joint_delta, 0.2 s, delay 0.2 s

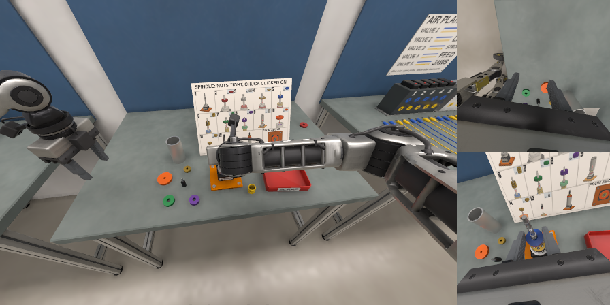R joints 72 19 -93 113 21 -85 -92, 478 14 151, 76 13 -64, 18 -98 0, 34. L joints 113 76 -116 110 93 -85 117, 388 371 181, 0 0 -100, 99 -10 0, 58. Torso joints 485. Base. Head 0 46. Camera 121 0 509, 70 0 -72, 0 -100 0

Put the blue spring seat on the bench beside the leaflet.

R586483599531623382483487 L500500500500500500501500 B500500500 E499500
